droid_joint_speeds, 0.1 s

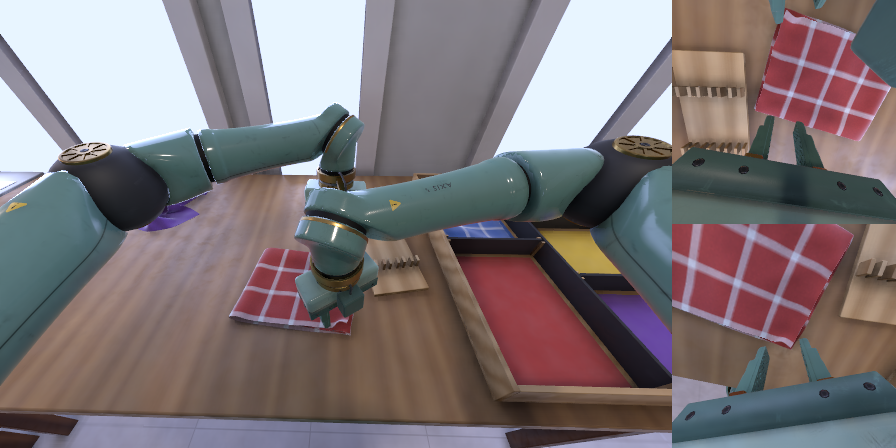R joints 114 13 -98 114 -119 101 39, 419 -5 55, 3 -3 -100, 49 -87 4, 44. L joints 112 5 -94 67 -116 114 21, 571 2 87, -13 1 -99, 6 100 0, 28. Torso joints 175. Base. Head 0 42. Camera 228 0 432, 74 0 -67, 0 -100 0

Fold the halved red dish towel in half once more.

[0.06, -0.01, -0.06, 0.01, 0.10, -0.11, -0.69, 0.60, 0.01, 0.00, 0.00, -0.02, 0.00, 0.01, -0.02, 0.75, 0.000, 0.000, 0.000, 0.00, 0.00, 0.00]
